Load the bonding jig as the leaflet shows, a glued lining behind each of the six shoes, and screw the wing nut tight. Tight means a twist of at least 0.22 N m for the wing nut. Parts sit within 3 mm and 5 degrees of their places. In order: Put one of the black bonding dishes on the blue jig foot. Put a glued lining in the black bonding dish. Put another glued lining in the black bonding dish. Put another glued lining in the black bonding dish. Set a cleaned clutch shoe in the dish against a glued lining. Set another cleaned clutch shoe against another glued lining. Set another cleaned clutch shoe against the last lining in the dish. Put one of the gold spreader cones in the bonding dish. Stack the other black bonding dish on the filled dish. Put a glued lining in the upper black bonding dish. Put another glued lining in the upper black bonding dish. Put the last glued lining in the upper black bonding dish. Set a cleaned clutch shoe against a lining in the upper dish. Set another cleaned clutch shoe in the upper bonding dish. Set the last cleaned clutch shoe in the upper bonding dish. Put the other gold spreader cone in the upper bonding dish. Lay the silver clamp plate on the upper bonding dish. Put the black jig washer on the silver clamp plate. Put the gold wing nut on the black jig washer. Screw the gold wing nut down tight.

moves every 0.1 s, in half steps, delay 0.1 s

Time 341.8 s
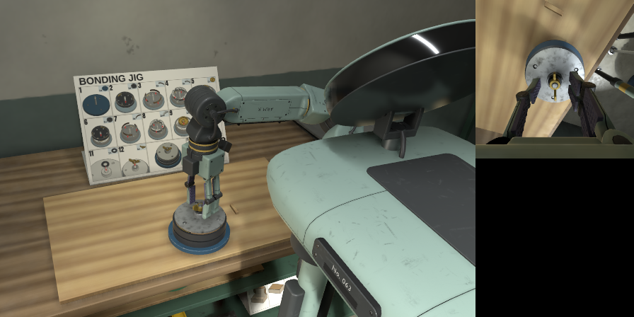C532 R484658450500600500576500436055e565612486

R500500500500498500500
R500500500500484500500
R500500500500466500500e487526516
R500500500500436500500
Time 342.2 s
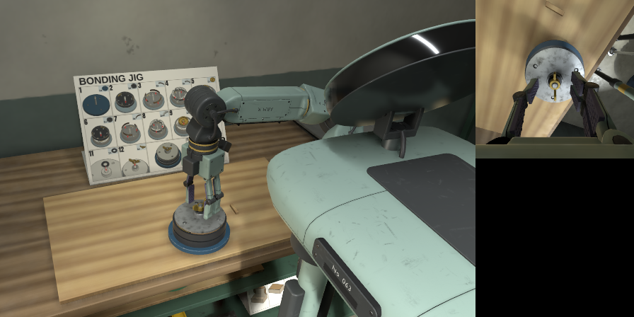C532 R484658450500600500579500439058e565613486

R500500500500408500500
R500502500500394500500
R500502500500394500500e480536518
R500502500500392500500e494508504
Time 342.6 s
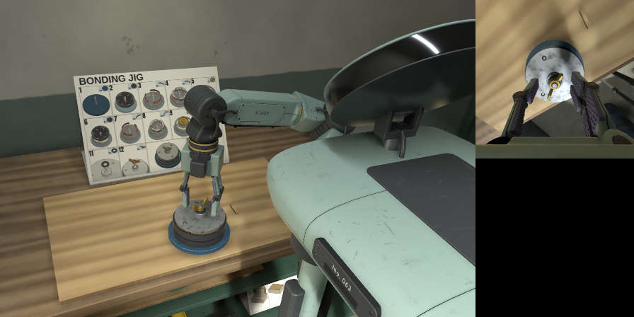C532 R484658450500600500600500492058e560623492

R500498500500392500500e503494497
R500500500500392500500e500500500
R500500500500390500500e499504502
R501500498500392500500e502498501
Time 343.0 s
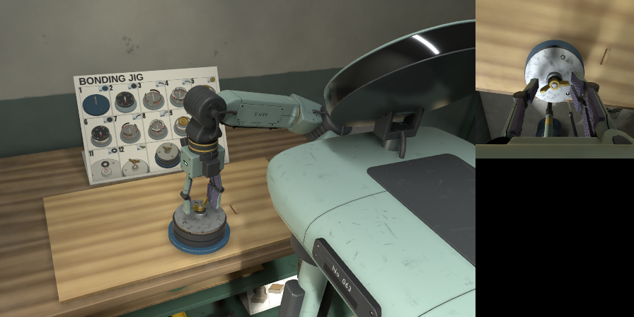C532 R484658450500600500576500565058e559624492

R501500498500392500500e503494497
R500500500500392500500e502500501
R500500500500392500500e499504502
R500500500499392502500e502500501
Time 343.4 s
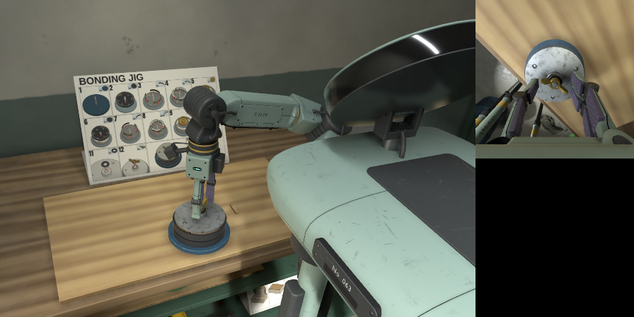C532 R484659449500600500510500600058e559624492

R502500501500392500500e505496498
R502500501500392500500e502500501
R500500500500396500500e500502500
R498500499500418500500e497506503
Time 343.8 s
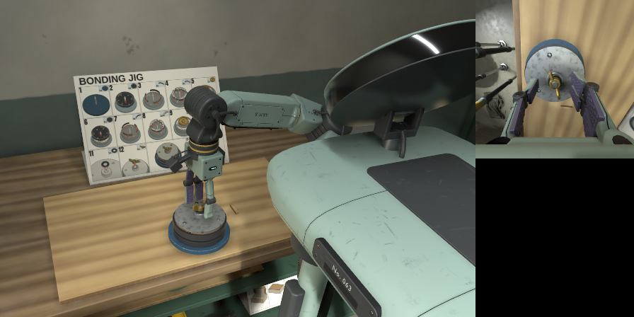C532 R484659450500600500437500578058e559624492

R500500500500448500500e500500500
R500500500500474500500
R500500500
hold
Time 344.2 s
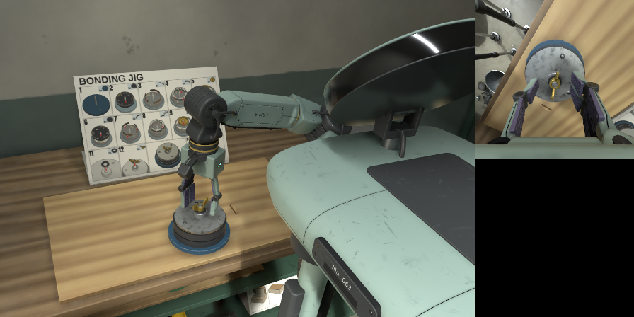C532 R484658449500600500410500545058e559624493

R500500500500500500460
R500500500500500500460
R500500500500500500460
hold
hold
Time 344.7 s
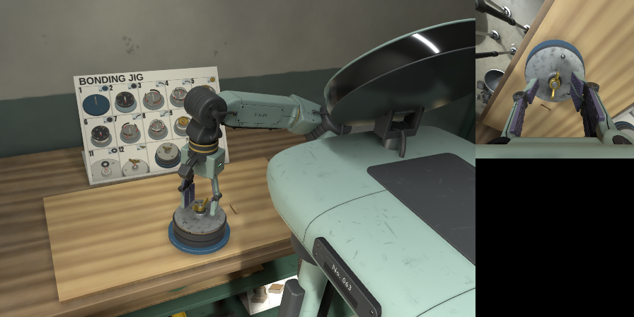C532 R484659449500600500410500544057e559624493

hold
R500500500500500500460
R500500500500500500465
hold
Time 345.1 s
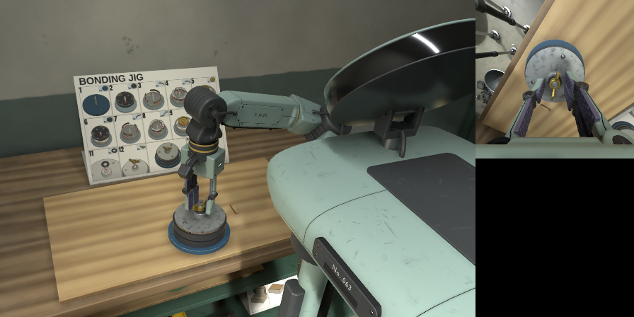C532 R484659449500600500410500544031e559624493

hold
hold
hold
hold
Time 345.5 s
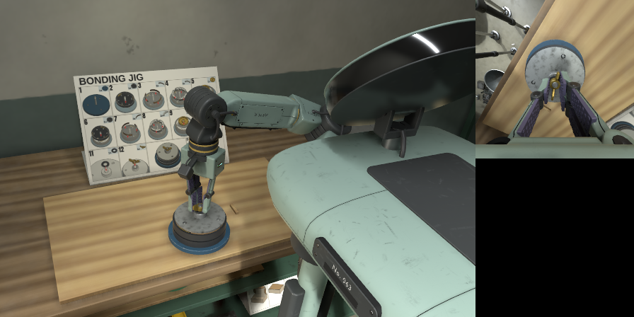C532 R484659449500600500410500544017e559624493

hold
R500500500500504500500
R500500500500520500500
R500500500500542500500
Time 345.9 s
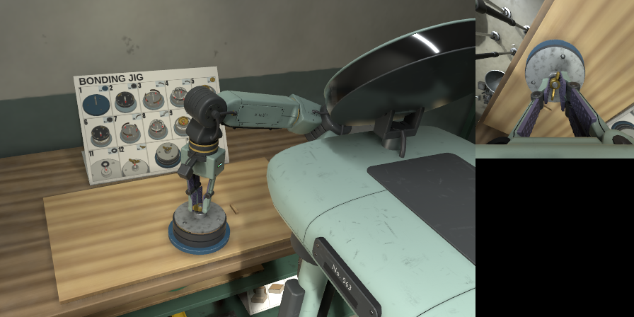C532 R484659449500600500413500549016e559623492

R500500500500572500500
R499500502500596500500
R499498502500608500500e521462478
R499498502500614500500e505488493
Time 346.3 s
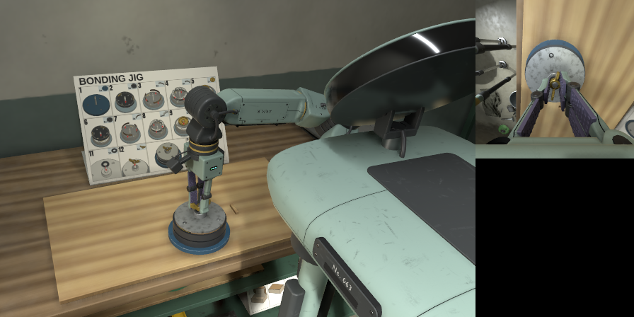C532 R484659449500600500458500591016e564615488

R500498500500612500500e496508505
R500498500500612500500e497506503
R499498502500614500500e501498498
R501498503500612500500e500500500
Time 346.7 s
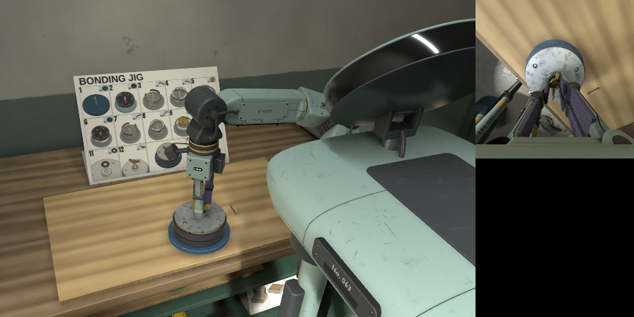C532 R484659449500600500527500596016e564615488

R501498503500612500500e499502502
R501498503501612498500e497502501
R501498503501612498500e498500499
R501498503500614500500e501494496
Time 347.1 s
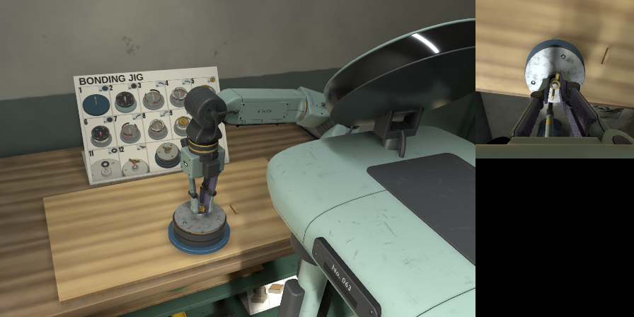C532 R484659449500600500588500547016e564615488

R501498503500612500500e500498500
R502498501501608498500e497502501
R502498501501584498500
R502496501501554498500e508482490
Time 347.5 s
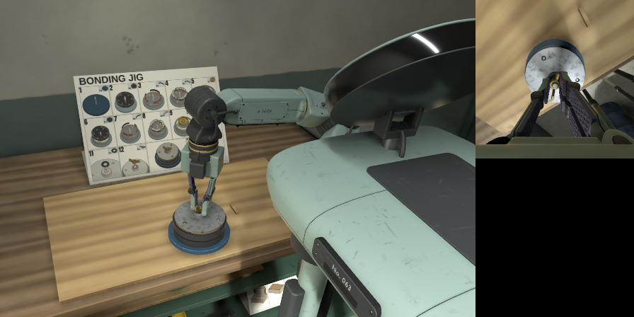C532 R484659450500600500594500467016e564615487

R502496501500528500500
hold
hold
R502496501501500498540
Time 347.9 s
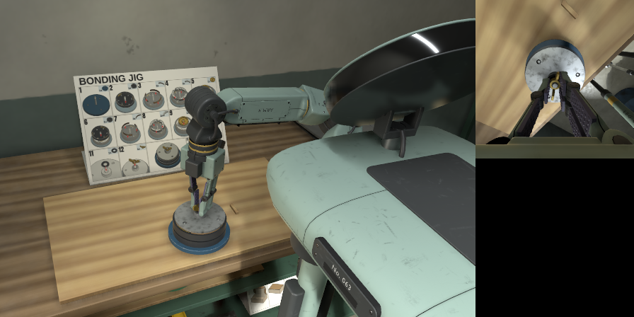C532 R484659450500600500590500455016e565613487

R502496501501498498540
R502498501500498500540
R500500500500500500536
R500500500500500500500
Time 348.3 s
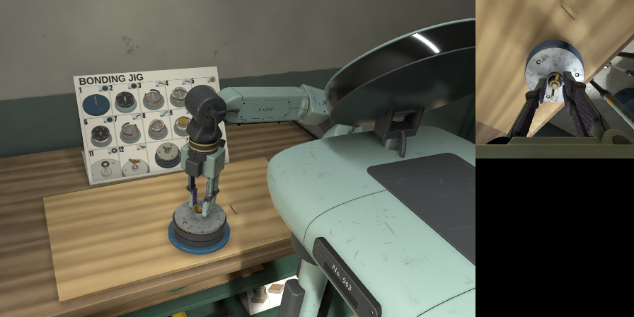C532 R484658450500600500590500456038e565613487

hold
hold
hold
R500500500500498500500
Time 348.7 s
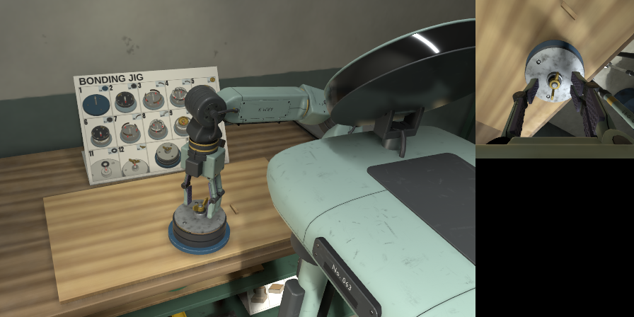C532 R484658450500600500590500456058e565613487

R500500500500484500500
R500500500500466500500
R500500500500432500500
R498500499500404500500e466560532
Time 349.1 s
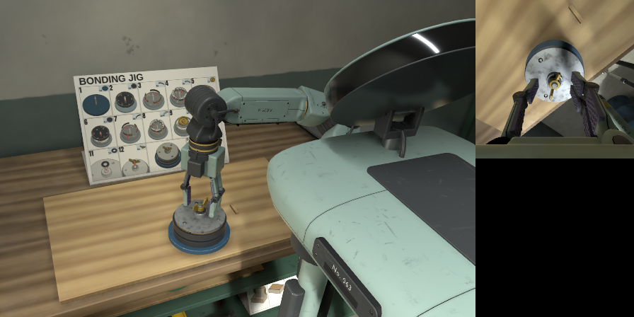C532 R484658450500600500598500480058e563617489

R498502499500388500500e468552526
R498502499500386500500e482530514
R501500498500386500500e492510505
R503500499500388500500e500502500
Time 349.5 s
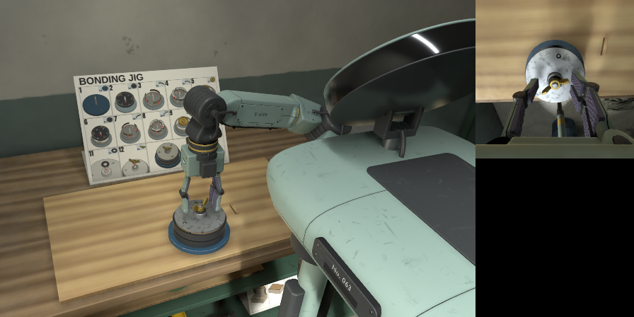C532 R484658449500600500583500556058e558625493

R502500501500386500500e503498499
R500500500500386500500e506492496
R499498502500386500500e503496499
R499500502500384500500e499502502
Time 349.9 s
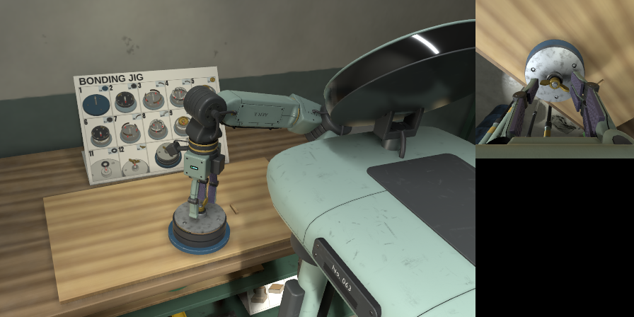C532 R484658449500600500515500599058e559624492

R500500500499386502500e499502502
R501502498500384500500e502500501
R500500500500386500500e499504502
R499500502500392500500e500502500
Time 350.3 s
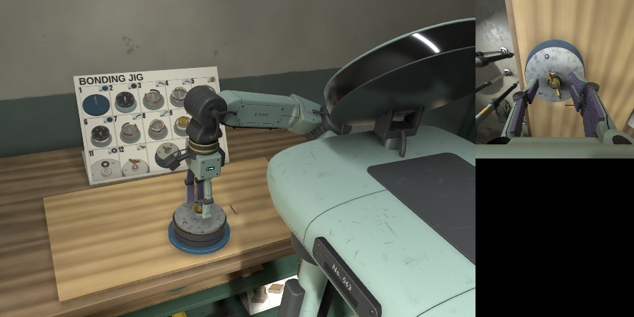C532 R484659449500600500446500584058e559624493

R499500502500416500500e505494498
R500500500500446500500e509486493
R500500500500474500500
R500500500
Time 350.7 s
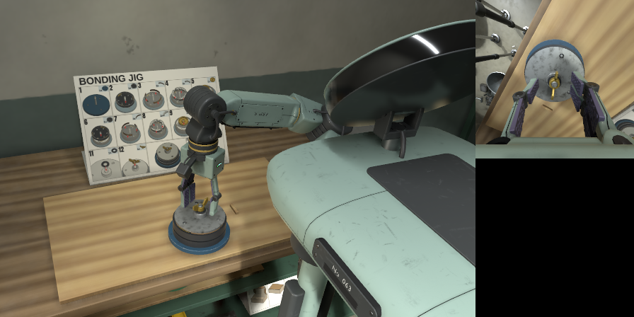C532 R484658450500600500411500546058e559623492

hold
R500500500500500500460
R500500500500500500460
R500500500500500500460
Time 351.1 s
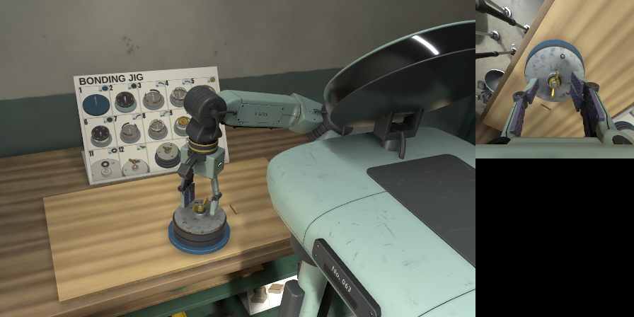C532 R484658450500600500410500544053e559623492

R500500500500500500460
R500500500500500500463
hold
hold
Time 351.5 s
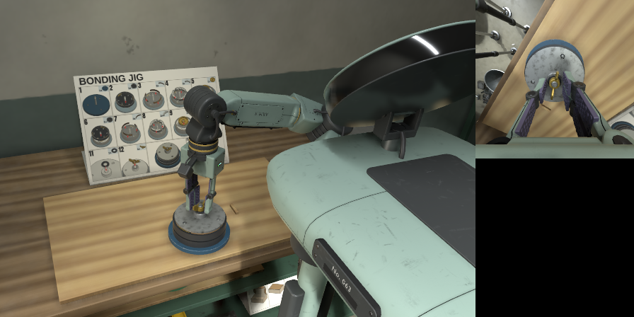C532 R484658450500600500410500544024e559623492

hold
hold
hold
hold
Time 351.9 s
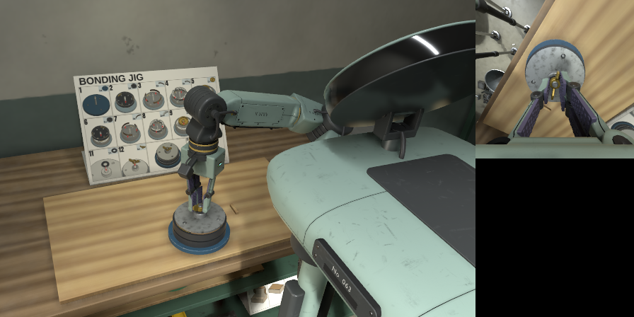C532 R484658450500600500410500544017e559623492

hold
R500500500500504500500
R500500500500520500500
R500500500500542500500
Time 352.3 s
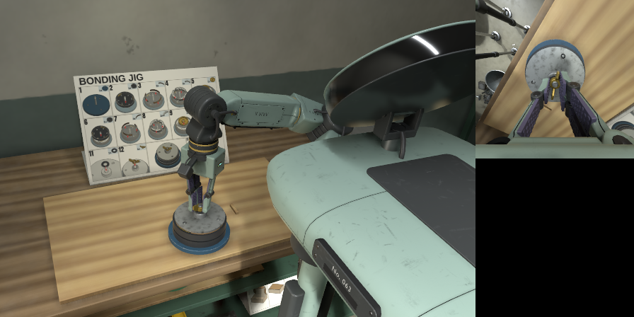C532 R484659450500600500413500549016e560622491

R500500500500572500500
R500500500500596500500e524456477
R500500500500610500500e511478489
R499500502500614500500e503494497
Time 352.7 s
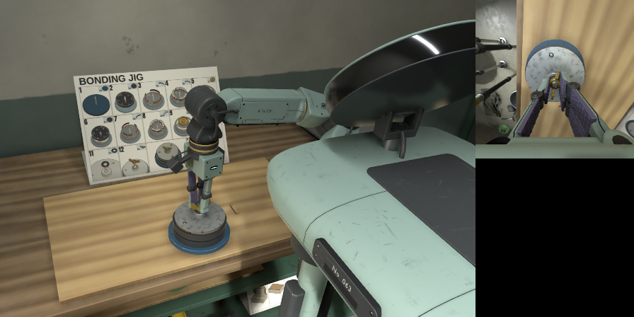C532 R484659449500600499457501590016e564615488

R499500502500614500500e501496498
R499498502500612500500e501498498
R499498502501612498500e498498499
R499498502501614498500e495506502
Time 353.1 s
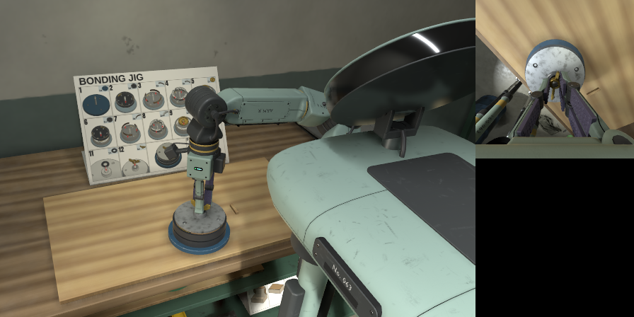C532 R484659449500600499536501593016e564615488

R499498502500614500500e497500501
R501498503502612501500e503494499
R501498503503612499500e501496498
R501498503501612498500e497506503
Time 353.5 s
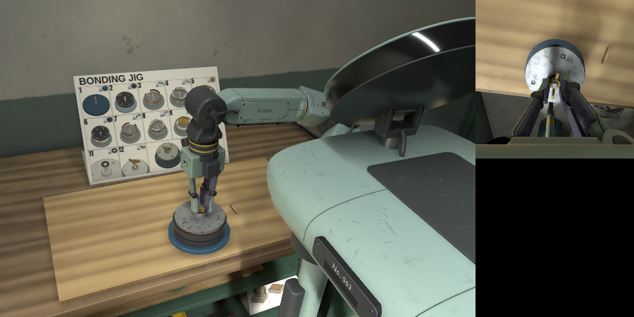C532 R484659449500600500592500539016e564615488

R501498503501614498500e497506503
R501498503501608498500e504490495
R501498503501582498500e509480488
R501498503501556498500e505488493
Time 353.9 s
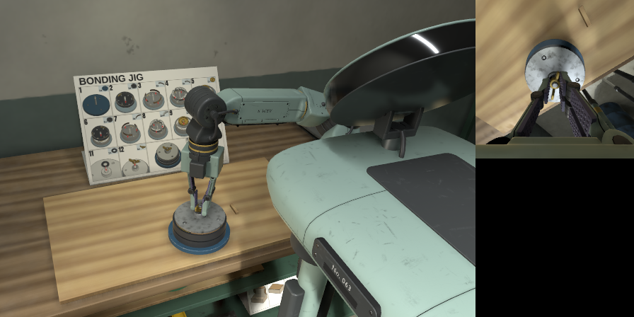C532 R484659449500600499595500467016e565614487

R501498503501528498500
hold
hold
R501498503500500500540
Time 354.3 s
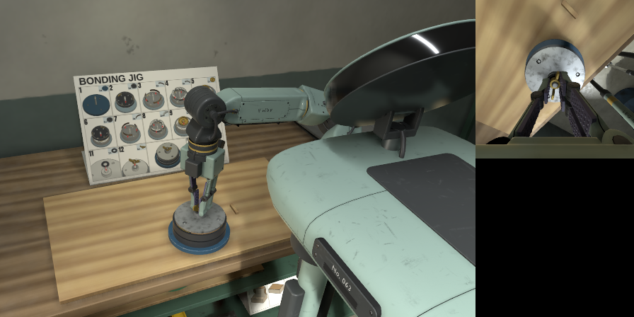C532 R484659449500600499590500456016e565614487

R501498503500500500540
R501498503501500498540
R500500500501498498536
hold
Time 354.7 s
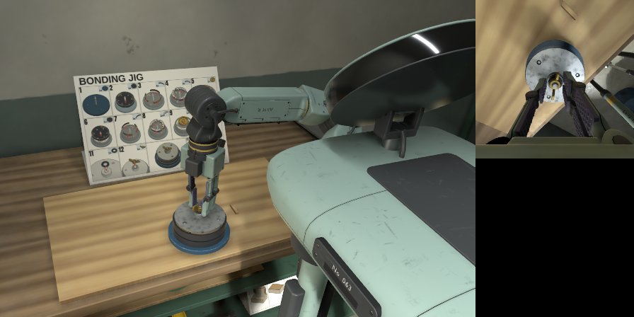C532 R484658450500600500590499455033e565613487

hold
hold
hold
R502500501500498500500
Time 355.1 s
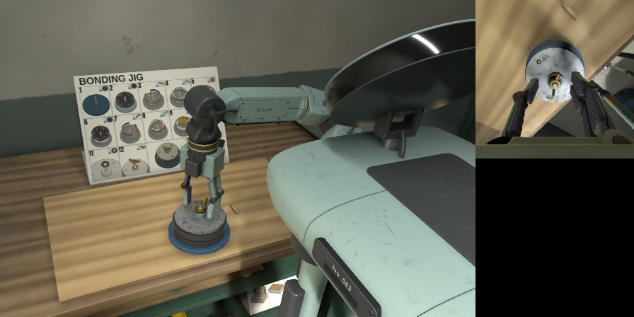C532 R484658450500600500590499456058e564613487

R502500501500486500500
R500500500500466500500
R499502497500432500500e477546526
R501502498500404500500
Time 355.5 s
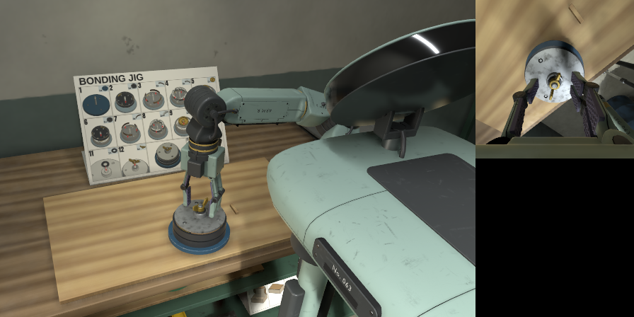C532 R484658450500600500598500480058e562618489

R500502500500390500500e473552526
R499500502500388500500e490516509
R498500499500386500500e497502501
R500500500500384500500e500500500
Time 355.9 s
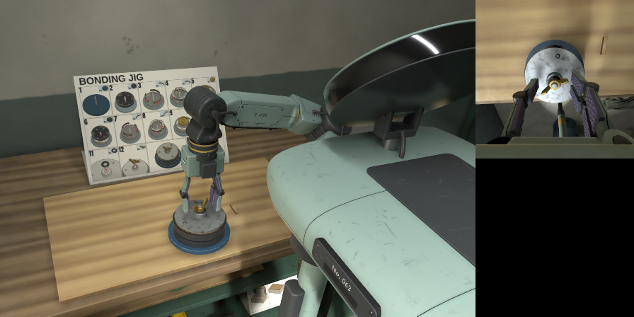C532 R484659450500600500588500548058e559624492

R500500500500386500500e500500500
R500498500500386500500e502498501
R500500500500386500500e499504502
R500500500500386500500e499506504
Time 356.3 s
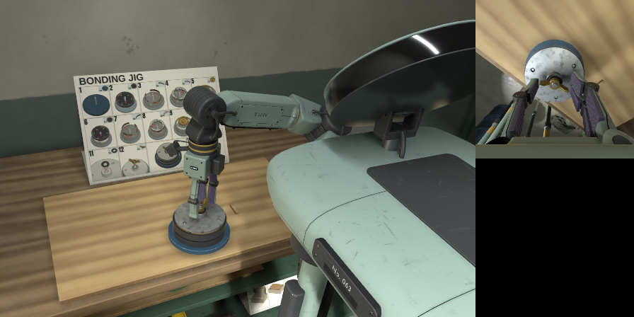C532 R484659450500600500515500599058e558624493

R500500500500386500500e502500501
R501500498500386500500e508490497
R501500498500384500500e508492497
R502500501500390500500e499506502
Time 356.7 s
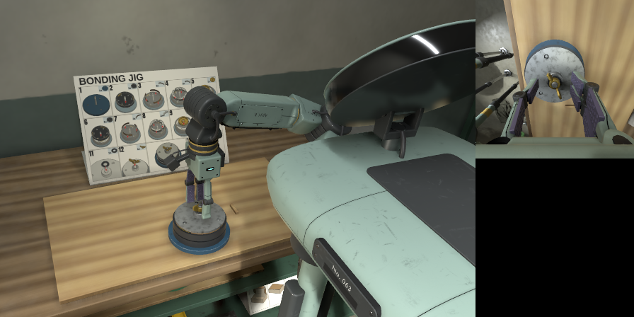C532 R484659449500600500446500584058e559624492

R500500500500418500500e499504504
R500500500500446500500e505494498
R500500500500472500500
hold
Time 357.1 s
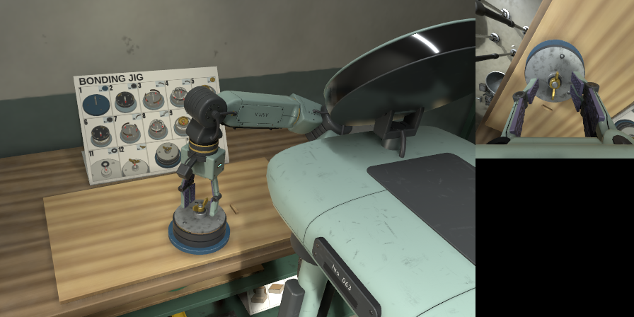C532 R484659449500600500411500545058e559624492

hold
R500500500500502500460
R500500500500502500460
R500500500500500500460
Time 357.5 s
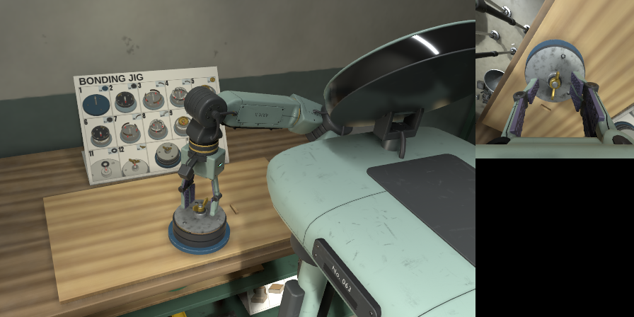C532 R484659449500600500410500544051e559624492

R500500500500500500460
R500500500500500500466
hold
hold
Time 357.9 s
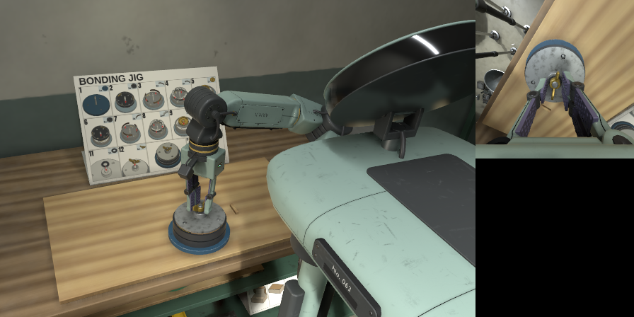C532 R484659449500600500410500544021e559624492

hold
hold
hold
R500498500500504500500
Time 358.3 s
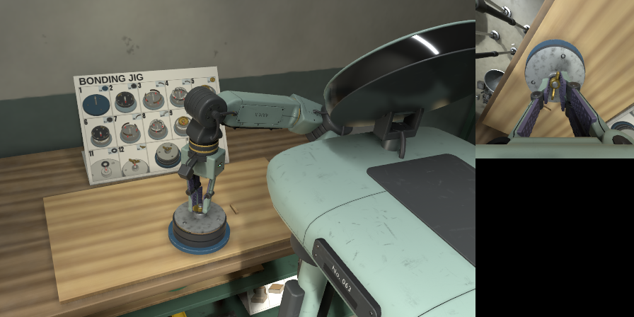C532 R484659449500600500410500544016e559624492

R500500500500520500500
R500500500500538500500
R498498499500560500500
R498498499500572500500
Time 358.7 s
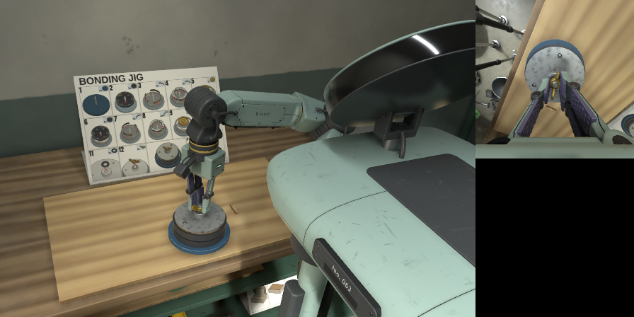C532 R484659449500600500424500565016e562619490

R498498499500578500500e515470484
R500498500500580500500e507486492
R500498500500582500500e500500500
R499498502500578500500e499502502
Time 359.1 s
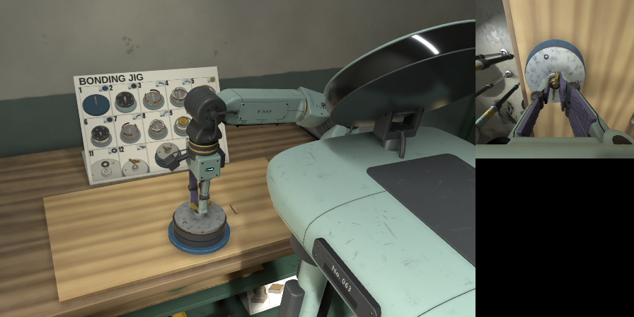C532 R484659449500600500464500593016e564615488

R499498502500566500500e496506505
R499498502500548500500
R501498503500526500500
hold
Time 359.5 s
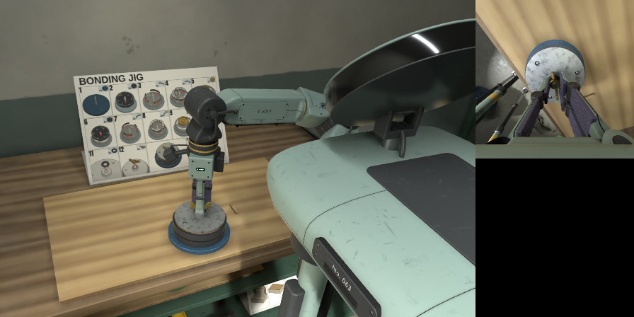C532 R484659449500600499506501600016e564615488

hold
R500500500502512501500
R500500500502522501500
R502500501501518498500
